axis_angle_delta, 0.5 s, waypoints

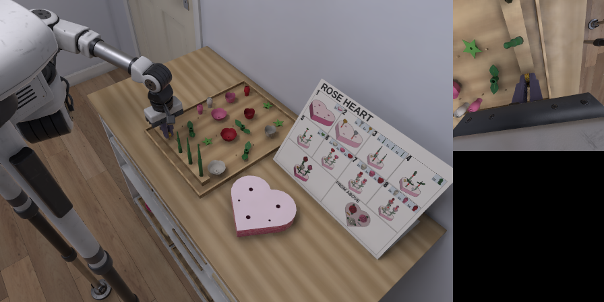R 541 -63 57, 0 -1 -100, -94 35 0, 7. Base. Camera 3 -637 858, 55 35 -76, 54 -84 0

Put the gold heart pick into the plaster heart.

position: 2.1 -3.4 6.0; rotation: 0.97 -0.23 -0.06 0.7; gripper: 0.0
base: 0.1 0.0 0.0
